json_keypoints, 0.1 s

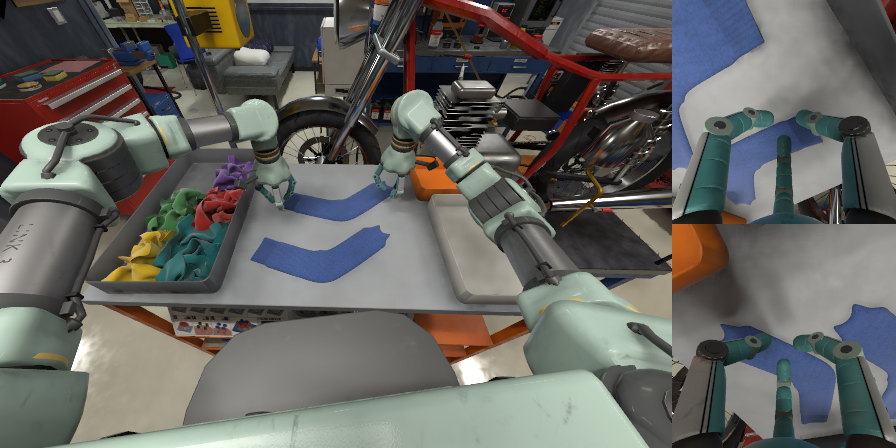R 606 -238 959, 2 0 -100, -53 85 -1, 28, tips 0 -25 144, 18 10 143, -18 10 143. L 597 99 957, 1 0 -100, 37 93 0, 29, tips 0 24 144, 19 -11 143, -18 -10 143. Base. Head -7 50. Camera 104 -10 1421, 64 -7 -77, -11 -99 0
{"right": {"points": [604.2, -238.6, 1078.7, 618.8, -258.8, 958.8, 593.4, -217.7, 958.5], "thumb": [0.0, -24.9, 144.0], "index": [18.2, 10.2, 143.2], "middle": [-18.1, 10.2, 143.2]}, "left": {"points": [596.5, 99.4, 1077.3, 606.2, 122.1, 957.3, 588.2, 76.7, 957.3], "thumb": [0.0, 24.2, 144.0], "index": [19.2, -10.8, 143.1], "middle": [-18.4, -10.4, 143.2]}, "base": [0.0, 0.0, 0.000], "head": [-0.115, 0.868]}

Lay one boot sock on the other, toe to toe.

{"right": {"points": [650.7, -231.7, 1055.1, 672.9, -260.3, 935.9, 637.5, -202.9, 934.6], "thumb": [0.0, -32.1, 146.6], "index": [27.5, 15.8, 146.8], "middle": [-27.4, 15.8, 146.8]}, "left": {"points": [636.2, 80.2, 1055.8, 652.2, 110.4, 936.0, 627.1, 48.2, 935.8], "thumb": [0.0, 31.4, 146.6], "index": [27.5, -15.7, 147.0], "middle": [-27.6, -16.0, 146.8]}, "base": [0.2, 0.0, 0.000]}
